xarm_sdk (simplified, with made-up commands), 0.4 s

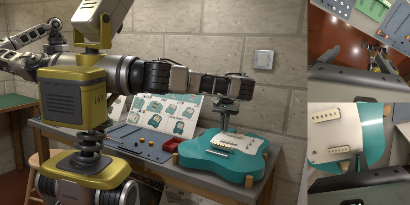R 512 -388 79, 0 -1 -100, 17 99 -1, 8. L 305 370 322, 0 0 -100, 0 -100 0, 110. Base. Camera -687 -487 503, 90 34 -26, 36 -93 1
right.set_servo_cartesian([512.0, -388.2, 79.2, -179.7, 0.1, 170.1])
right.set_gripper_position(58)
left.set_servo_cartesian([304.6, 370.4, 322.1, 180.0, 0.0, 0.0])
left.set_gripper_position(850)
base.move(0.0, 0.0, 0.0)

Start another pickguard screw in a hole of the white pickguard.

right.set_servo_cartesian([512.9, -389.4, 72.1, -180.0, -0.4, 170.1])
right.set_gripper_position(0)
left.set_servo_cartesian([304.7, 370.5, 322.0, 180.0, 0.0, 0.0])
